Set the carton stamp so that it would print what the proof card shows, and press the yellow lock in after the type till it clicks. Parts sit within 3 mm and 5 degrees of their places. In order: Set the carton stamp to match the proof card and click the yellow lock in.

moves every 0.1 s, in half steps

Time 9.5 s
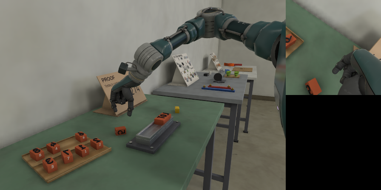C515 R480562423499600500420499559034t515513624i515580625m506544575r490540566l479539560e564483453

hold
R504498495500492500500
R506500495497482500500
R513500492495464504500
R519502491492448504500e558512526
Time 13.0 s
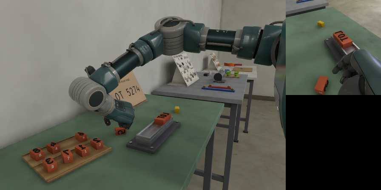C515 R478567412478577560594500534034t515513624i515580625m506544575r490540566l479539560e522495414

R501500498
hold
hold
R502504504t500501500
R505510514t500507500i500494500m500500499r500500499l500500499
R507518525t500502500i500498500m500499500r501500500l500501500
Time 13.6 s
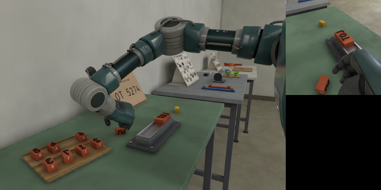C515 R478568413477577560594501535032t515515624i515579625m506544574r490540566l479539560e522496415

R506522529501502498500t500506500i501494500m500500499r500500499l500500499
R505526526t500499500i500501500m500500501r500500501l500500501
R504530518
R503534510
R503534502
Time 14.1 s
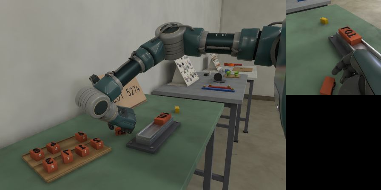C515 R479575419478577561594500534029t515517624i515577625m506544575r490540566l478539560e523500418

R501526498m500500499
R502518497l501500499
R500508497
hold
hold
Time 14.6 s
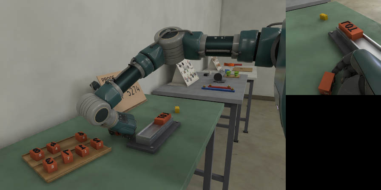C515 R479579419478577561594500534029t515516624i515577625m506544574r490540567l479539559e523503417

hold
Rt500505500i500496500
hold
Rt500505500i500496500
Rt500504500i500496500
Rt500504500i500496500
Rt500504500i500496500
Rr500500499
Rt501512497i502488497m500500498r500500497l500500498
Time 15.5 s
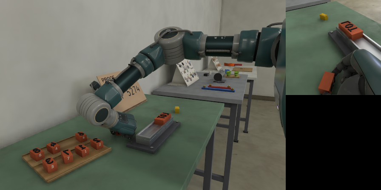C515 R479579419478577561594500534021t515522625i515573625m506544574r490540566l479539559e523503417

R502492497t502520494i503480494m500500497l500500497
R502478497t502522494i503478494m500500497r500500497
R502458497497504500500t502523494i503478494m500500497r500500497l501501497
R504440495494514498500i502478494m500500497r500500497e505466504
R507430488490528497500m500500497r500500497l501501498
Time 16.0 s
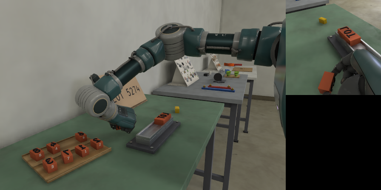C515 R479572419481578560595500530018t515524624i516571625m506544569r490540562l479540555e524499419

R509430482482546497500m500500497r500500497l500500498e501472496
R514442478475562497500e500474493
R517460477470578500500m500500497r500501497l500500498e503484500
R519478477466586505500e512500521
R521490481466590509500m500500497l500501498e526516549
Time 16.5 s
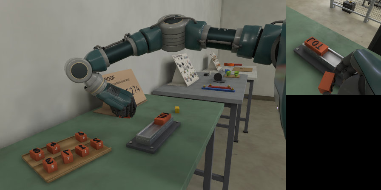C515 R483560413510589544597501476018t515524624i514571625m506544565r490541558l479540552e525493420

R525498486467590515500e547514574
R527500487470590520500m500501498r499501499e567510591
R530498490474590525500e590500604
R532498491476590529500e609500608
R532498494481592533500r500502499l500501500e627496604
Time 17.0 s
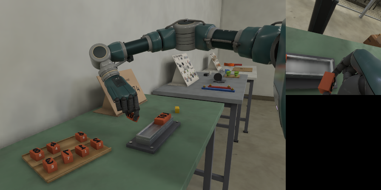C515 R490560409513599510553501415019t515524624i514571625m506545563r490541557l478541551e543494442

R530498493485592534500e638498592
R532500494491592536500e645496577
R534502495497590538500e649490560
R531500495501584536500e632482540
R528500496505574531500
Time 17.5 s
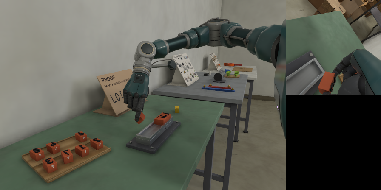C515 R496560409487599504479501402019t515524624i514571625m506545563r490543556l478542551e577491460

R524500495508566526500
R519502494509558522500t501522494i504478494
R516500495510548517500
R516500495509542514500e521486498
R515500496511540513500e522530511
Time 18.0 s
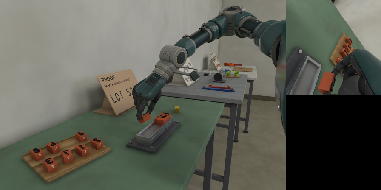C515 R501561409476595522436501423019t515524624i516571625m506545563r490543556l478542551e589481460

R516502499512544511500e517562517
R518502503519560514500e491568513
R518502506525574516500
R515500506530586517500
R516500509533588512500
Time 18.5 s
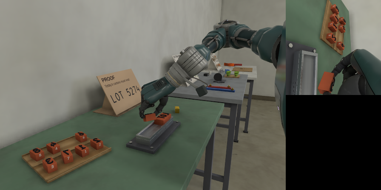C515 R505561412484586549405501467019t515524624i516571625m506545563r490543556l478542551e581493461

R516502512536590505500e334496442
R517502517537588500500e341492425
R514504518534580495500e368480423
R515510516529566491500e400472426
R512508514522548491500e431464439
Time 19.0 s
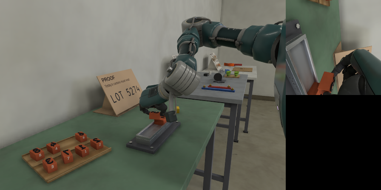C515 R510561417525569567406500535019t515524624i516571625m506545563r490543556l478542551e548491445

R508508509515530493500e456472455
R504504505508516496500e478484476
hold
hold
hold
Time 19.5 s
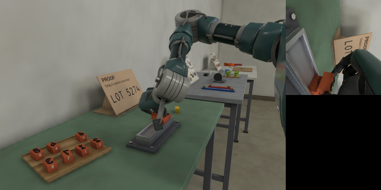C515 R512562419537564568412500548019t515524624i516571625m506545563r490543556l478542551e542487439

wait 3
R501500496t503522494
hold
hold
R500500497
hold
hold
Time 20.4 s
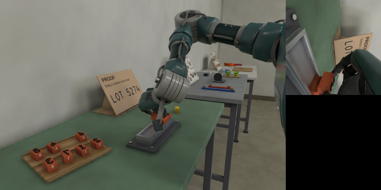C515 R512563419537564568412500548019t516524624i516571625m506545563r490543556l478542551e541487439

R500504497496510502500e498492496
R498510499492518504500e496488492
R498518499495516504500e489488484
R500524497e486496485
R501526498500502500500e486498485
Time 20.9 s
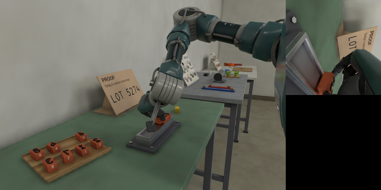C515 R511566419542567562417500556019t516524624i516571625m506545563r490543556l478542551e539485436

R501522498e492498491
R503514502e498500499
R505508504e504502505
R507508508e505502506
R508506509
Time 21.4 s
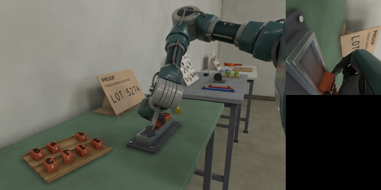C515 R512570419542567562417500556019t514524624i516571625m506545563r490543556l478542551e539485435

R505504506
R505504504
R505506504
R505504504
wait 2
R503502500t502512498i501489498
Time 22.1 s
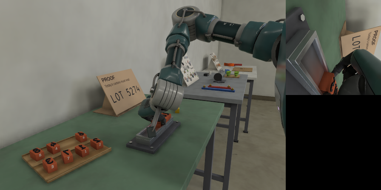C515 R512570420541567562417500556019t515523624i516570625m506545563r490543556l478542551e539485436

R501500498500500500500t500501500i500499500
R501500498t500499500i500501500
R502500497t500499500i500502500
Rt500499500i500502500
R501496496t500498500i500502500
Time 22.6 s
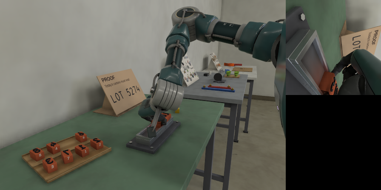C515 R512570420541567562417500556023t515521625i516573625m506545563r490543556l478542551e539486436

R500486497t500491499i500508500m500499504r500498503l501498502
R500474497t500492500m500499506r500497504l500499503
R493462492496502502500i499505500r500498507l501498506
R481454489491504506500m500500506l500500504
R458460479483506513500m500500506r500500504
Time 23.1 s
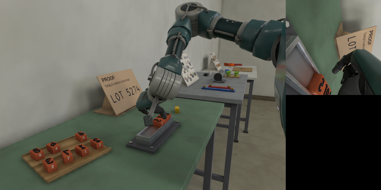C515 R509563418540571558418500557034t515513625i515580625m506544570r490541563l478540557e541482437

R440472470477508518500r500500502l500500502e508488503
R421484459471510523500m500500503r500500502e499502502
R407490454464512528500r500500502e492512497
R400494451462512532500l500500501e490522500
R400496451461514533500e487526498
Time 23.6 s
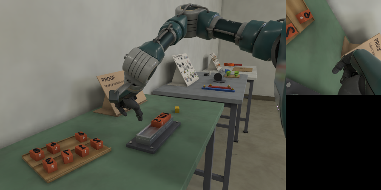C515 R487560407527591532424500565034t515513625i515580625m506544574r490540566l478540559e540482436

R401496449462514534500e485530497
R405500450464512535500l501499501e482532491
R414506454468510533500
R428514462473510527500
R450520473480508520500
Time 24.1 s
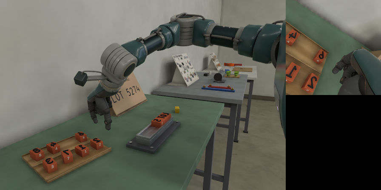C515 R465562396505600503431501572034t515513625i515580625m506544574r490540566l479539560e536490434

R470520483488504513500
R487512491
hold
hold
hold
R502508497t500501500i500499500
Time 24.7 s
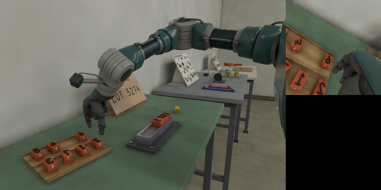C515 R462565394500600500432500573034t515513625i515580625m506544574r490540566l479539560e535493434

R502516497502498501500t501507499i501493500m500500499r500500499l500500499
R502526497502496501500t500502500i500498500m500500501r500500501l500501500
R502532497502496501500t501506500i501494500m500500499r500500499
R502536497500496500500t500499500i500502500m500500501r500500501l500500501e497518500
R502534497e495514496
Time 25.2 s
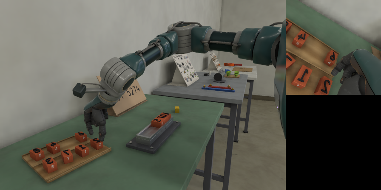C515 R462571394500600500430500571026t515518625i516575625m506544574r490540566l479540560e534497434

R501528496
R502520497
R500508497
R501502498
hold
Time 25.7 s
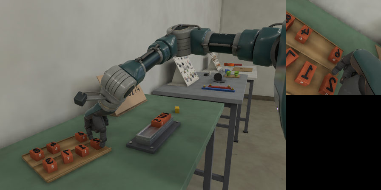C515 R462576394500600500430500571030t515516624i515578625m506544575r490540567l479539560e534499434

hold
Rt500505500i500495500
hold
Rt500505500
Rt500504500i500496500
Rt500504500i500496500
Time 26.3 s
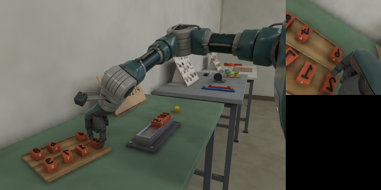C515 R462576394500600500430500571021t515522624i515572625m506544575r490540567l479539560e534499434

Ri500496500
Rm500500499r500500499l500500499
Rt501512497i501488497m500500497r500500497l500500498
R500492497t501520495i502480495l501500497
R500480497t502522494i503478494m500500497r500500497
R507462500t502523494i503477494m500500497r500500497l501501497
R519446504500498500500m500500497r500500497
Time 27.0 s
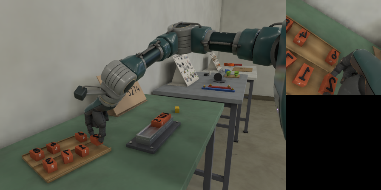C515 R463571394500600500429500571019t515523624i515570625m506544570r490540562l479540556e535497434

R539440514500494500500m500500497r500500497l501500498
R562442523500490500500i503478493m500500497r500500497l500500498e556460546
R587458537500484500500e578466560
R607478544500482500500m500500497r500501497l500500498e598476570
R619494548500480500500
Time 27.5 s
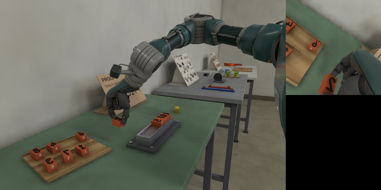C515 R482560403499600500422499562019t515523624i515570625m507544566r490540558l479540553e551489447

R623500549501478498500m500500497l500501498
R614502547501480498500
R598504540501482498500m500501498r499501499e623512546
R574506527501486498500e601510532
R550508517501490498500e570510519
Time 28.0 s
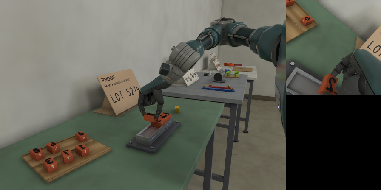C515 R507561413499600500413499550019t515523624i515570625m506545563r490542557l478541552e580491461

R527506507r500501499l500501499e542506511
R510504503
hold
hold
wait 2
R499500494
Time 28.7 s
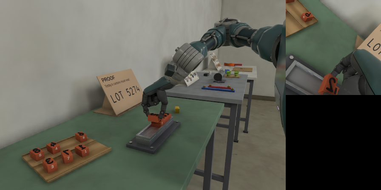C515 R509562414500600500413500549019t515523624i515570625m506545563r490542556l478542551e585491462

R496502489
R495502486500498500500
R497506488
R500512493
R501520496
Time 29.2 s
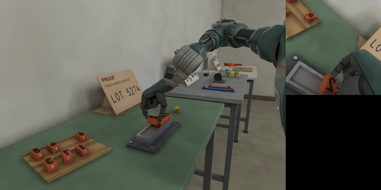C515 R508564413500600500412500548019t515523624i515570625m506545563r490542556l478542551e582492461

R501524498
R501526498
R500522500
R503514502
R505508506
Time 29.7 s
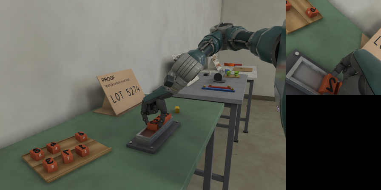C515 R508569413500600500412500548019t515523624i515570625m506545563r490542556l478542551e582495462

R507504510
R507502510
R505502506
R503502500
R501502498500500500500
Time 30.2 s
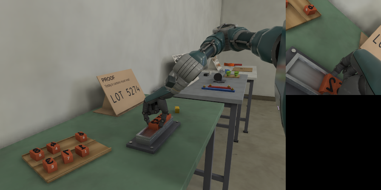C515 R509570415500600500412500548019t515523624i516570625m506545563r490542556l478542551e585496462

R501502498
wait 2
R501500498t501512497i501489497
Rt500501500i500500501
R501498498t500499500i500501500
Rt500498500i500501500
Rt500498500i500501500
R501498496t500498500i500502500
R501488496t500492500i500509500m500499504r500500503l500499503
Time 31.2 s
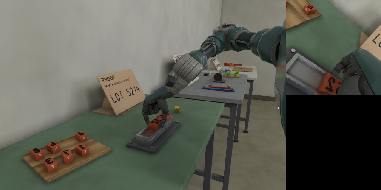C515 R510570415500600500412500548024t516520624i515573626m506545563r490542556l478542551e585496462

R499476494t500493500i500507500m500498507r500499504e506484499
R492462491499502502500m500498508r500497504l501498506e498474496
R479456482500506500500m500500506r500500504l500499503
R455462470500510500500m500501504r500500504l500500503
R434476459500514500500m500501503r500500504l500500502
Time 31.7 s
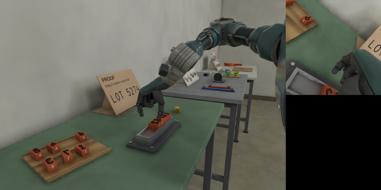C515 R504561412499600500415500552033t515513624i515580626m506543573r490541563l478540557e580491460

R413488446500520500500r500499503e380486457
R399494435500524500500r500500502e365490440
R392498428500526500500r500500502l501500501e363496426
R391498429500528500500e373502416
R392498430500528500500e385506410
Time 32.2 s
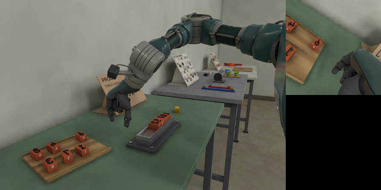C515 R477560396500600500428500569034t515513624i515580626m506544574r490540566l479540559e547489445

R392498430500526500500l500499501e395512403
R392498430502526501500e406516398
R394502432500526503500e415522393
R405508440500522503500
R422516450499518502500e446544415
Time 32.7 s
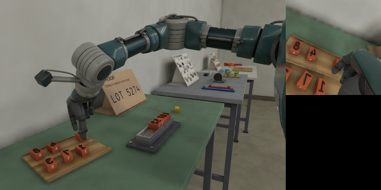C515 R452561380500600500444500583034t515513624i515580626m506544574r490540566l478539559e525493419

R445520467500514500500e462554437
R465518479e477550461
R486510492500504503500e491532486
R498504496
hold
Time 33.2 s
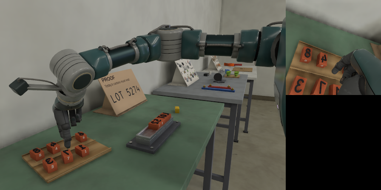C515 R445564376500600500449500586034t515513624i515580626m506544574r490540566l478539559e519502410

hold
hold
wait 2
R502498501
hold
hold
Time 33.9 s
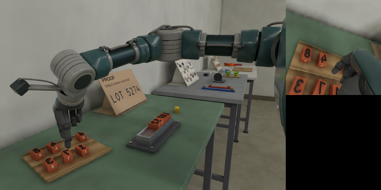C515 R445564377499600500449500586034t515513624i515580626m506544574r490540566l478539559e520502410

hold
R504506498500498500500t500503500i500498500
R504516498t500505499i500495499r500500499e499526502
R504528498501496498500t500502500i500498500r500500499e499540504
R501534498r499500500
R501534498r500500501e503548502
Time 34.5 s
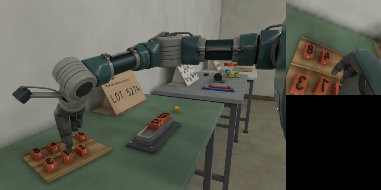C515 R446569377500600500447500585030t515516624i515577626m506544574r490540566l478539559e520507411

R501534498500498500500e503558500
R501530498t500501500e506550502
R501520498e502534497
hold
R501502498
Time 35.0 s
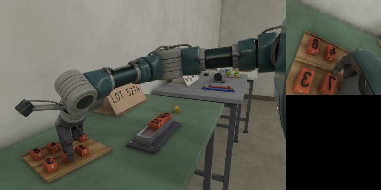C515 R446575376501600500446500584030t515516624i515578626m506544574r490540566l478539559e520517411

hold
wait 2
Rt500503500i500497500
Rt500505500i500494500
hold
Rt500504500i500494500
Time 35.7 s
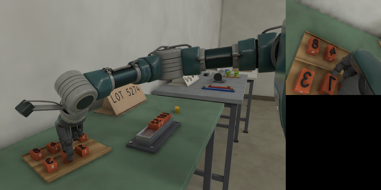C515 R446576377500600500446500584022t516520624i515572626m507544574r490540566l478539559e520517411

Rt500504500i500494500
Ri500498500
Rt500505499i501494498r500500499
Rt501513497i502485496m500500498r500500497l501501498
Rt501521494i502477493m500500497
Rt501523494i502478493m500500497r500500497l501501497
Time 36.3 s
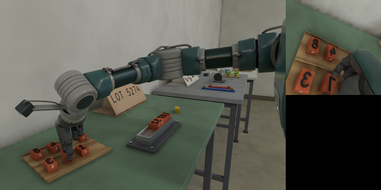C515 R446576377500600500446500584019t515522624i515569625m507544572r490540564l479540558e520517411

Rt502524494i503477493m500500497r500500497
Rm500500497r500500497l500500498
R501496498t502523494m500500497r500500497l500500498
R501484498m500500497r500500497l500500498
R504470498
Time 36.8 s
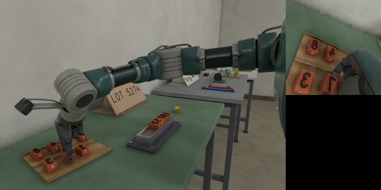C515 R445574377500600500446500584019t515522624i515569625m507544567r490540560l479540554e520517411

R512452504502498501500m500500497r500501497l500501498
R524442511502496501500
R543440522500490500500m500500497l500501498
R563450532500484500500e537472572
R584466545500480500500m500501498r499501499l500501498e554476589
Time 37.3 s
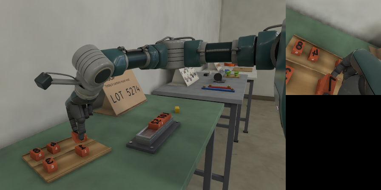C515 R455561382499600500440499580019t515522624i515569625m507544564r490541557l478541552e525511421

R599486551500478500500e569488598
R607498554500476500500e582496601
R607502554501474498500r500501499e588498592
R605498553500474497500e598498587
R605500553500474497500e608498582
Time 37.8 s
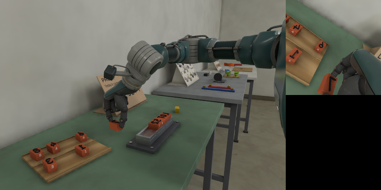C515 R481560396499600500424499565020t515522624i515569625m507545563r490542556l478542551e545508445

R605500553500476500500e617500574
R604502552501476498500e625500567
R591504545501478498500e620500553
R577508537500482497500e609498541
R552508524500488500500
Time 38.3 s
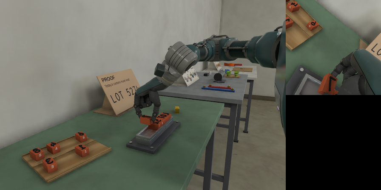C515 R504561408500600500414500550020t515522624i515569625m507545563r490542556l478542551e574508460

R532508514500492500500
R515506503
hold
hold
R501498498501500498500
hold
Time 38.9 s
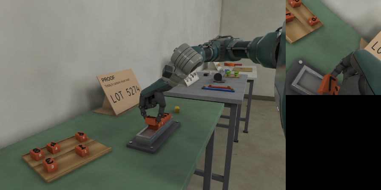C515 R506562409500600500412500548020t515522624i515569625m507545563r490542556l478542551e580509462

hold
R498506499
R497514500500498500500
R497522500
R498526499
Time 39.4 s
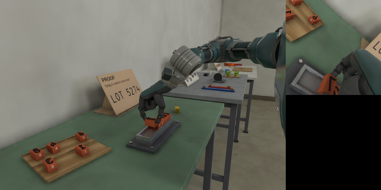C515 R506565409500600500412500547020t515522624i515569625m507545563r490542556l478542551e580510462

R500526497
R501522498
R504514501
R506508505
R505506504
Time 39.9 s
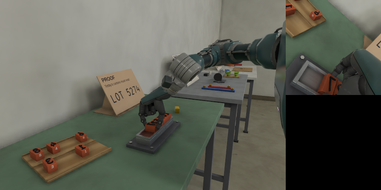C515 R506569410500600500412500547020t515522624i515569625m507545563r490542556l478542551e581512462

R502506501
R501504498
hold
hold
R501500498t500512498i501489498
Rt500499500i500499500
